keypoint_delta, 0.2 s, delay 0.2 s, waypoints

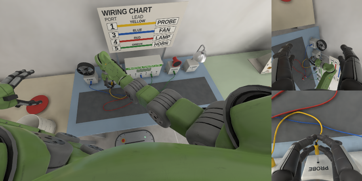R -193 721 412, 1 99 -16, -100 0 -7, 0, tips 18 -5 147, 18 6 148, -18 11 147, -18 -13 147. L -486 427 231, 1 71 71, 4 -71 70, 126, tips 18 74 147, 18 -74 147, -18 -74 147, -18 74 147. Base. Head -9 63. Camera 775, 0 89 45, 100 0 0

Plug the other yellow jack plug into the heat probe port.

R499501510t500509496i500487494m500488495r500512495 L501500500499500500499499499 B500499500
